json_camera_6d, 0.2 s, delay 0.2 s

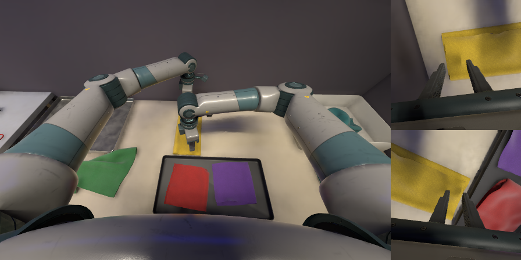R -20 75 677, 2 60 80, 22 77 -59, 30. L -36 -146 823, 0 56 83, -4 83 -56, 51. Base. Camera 659, 0 -56 -83
{"right": {"position": [-0.020, 0.075, 0.677], "rotation": [0.975, -0.188, 0.122, 0.224, 0.775, -0.591], "gripper": 0.030}, "left": {"position": [-0.036, -0.146, 0.823], "rotation": [0.999, 0.033, -0.026, -0.042, 0.827, -0.561], "gripper": 0.051}, "base": [0.000, 0.000, 0.000]}

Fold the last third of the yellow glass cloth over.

{"right": {"position": [0.007, 0.089, 0.678], "rotation": [0.869, -0.409, 0.280, 0.493, 0.654, -0.574], "gripper": 0.019}, "left": {"position": [-0.036, -0.146, 0.823], "rotation": [0.999, 0.033, -0.025, -0.042, 0.827, -0.561], "gripper": 0.050}, "base": [0.000, 0.000, 0.000]}
